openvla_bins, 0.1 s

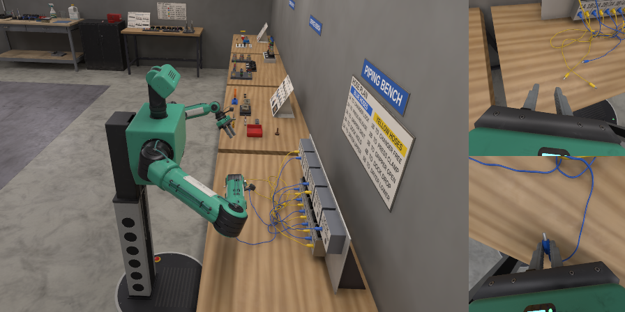R 9 292 1652, 3 84 54, 61 41 -67, 14. L -13 -134 2178, 53 84 16, -45 43 -79, 33. Base. Camera 1184, 3 -87 -50

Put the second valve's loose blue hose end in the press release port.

145 124 117 128 139 135 0 128 128 128 128 128 128 76 128 128 128
